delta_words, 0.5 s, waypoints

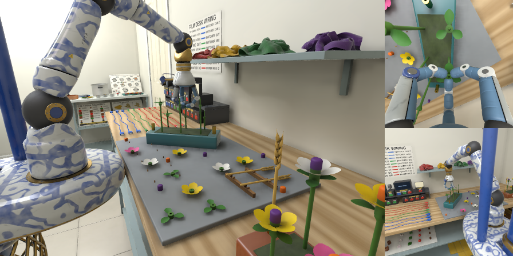R -35 172 898, 0 100 -1, 71 1 70, 9, tips 0 -12 132, 11 6 132, -11 6 132. Base. Camera 323, -1 28 96, 100 3 0

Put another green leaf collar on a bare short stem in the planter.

R right 1 down 13 tipaway 0 close 9t500503498i497498498m503498498 B500500500
